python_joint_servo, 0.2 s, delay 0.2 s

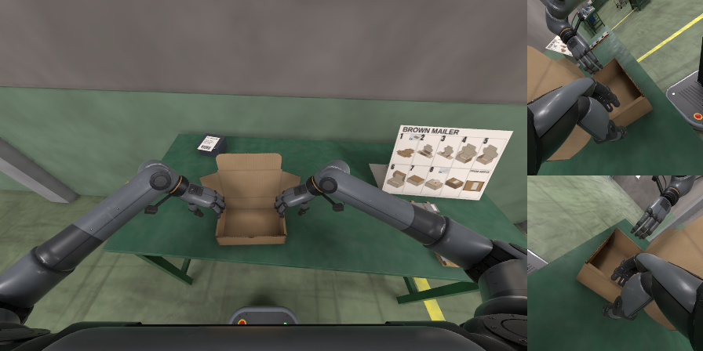R joints 26 56 -43 119 82 -63 -42, 446 -101 97, 1 1 -100, -3 100 1, 50, tips 17 14 124, 27 80 124, 6 79 124, -16 80 121. L joints 8 57 -19 124 85 -75 -48, 428 189 121, 0 0 -100, -3 100 0, 40, tips 16 -18 124, 26 -75 125, 6 -75 124, -15 -75 121. Torso joints 765. Base. Head 0 49. Camera 127 0 667, 66 0 -75, 0 -100 0
right.servo_j([0.457, 0.983, -0.752, 2.082, 1.432, -1.093, -0.728])
right.gripper.move(0.050)
right.move_thumb(0.017, 0.014, 0.124)
right.move_index(0.027, 0.080, 0.124)
right.move_middle(0.006, 0.079, 0.124)
right.move_ring(-0.016, 0.080, 0.121)
left.servo_j([0.142, 0.998, -0.338, 2.162, 1.481, -1.309, -0.843])
left.gripper.move(0.040)
left.move_thumb(0.016, -0.018, 0.124)
left.move_index(0.026, -0.075, 0.125)
left.move_middle(0.006, -0.075, 0.124)
left.move_ring(-0.015, -0.075, 0.121)
torso.move(0.765)
base.move(0.000, 0.000, 0.000)
head.move(-0.002, 0.852)

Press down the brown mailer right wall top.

right.servo_j([0.456, 0.980, -0.753, 2.079, 1.432, -1.092, -0.732])
right.move_thumb(0.017, 0.013, 0.123)
right.move_middle(0.006, 0.081, 0.125)
left.servo_j([0.145, 0.997, -0.339, 2.160, 1.481, -1.310, -0.843])
left.gripper.move(0.041)
left.move_thumb(0.017, -0.018, 0.124)
left.move_middle(0.006, -0.076, 0.125)
head.move(-0.005, 0.854)
